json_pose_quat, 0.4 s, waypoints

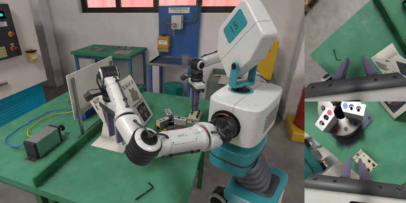R 360 -127 114, 0 0 -100, 81 -59 -1, 24. L 380 440 198, 0 0 -100, 99 -16 0, 50. Base. Camera -234 885 697, 61 -67 -42, -74 -67 -2
{"right": {"position": [0.360, -0.127, 0.114], "rotation": [0.003, -0.891, -0.455, 0.000], "gripper": 0.024}, "left": {"position": [0.380, 0.440, 0.198], "rotation": [0.001, 0.761, 0.648, 0.000], "gripper": 0.050}, "base": [0.000, 0.000, 0.000]}

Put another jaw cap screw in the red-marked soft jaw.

{"right": {"position": [0.363, -0.168, 0.060], "rotation": [-0.001, -0.765, -0.644, 0.001]}, "left": {"rotation": [0.001, 0.761, 0.648, -0.001]}}
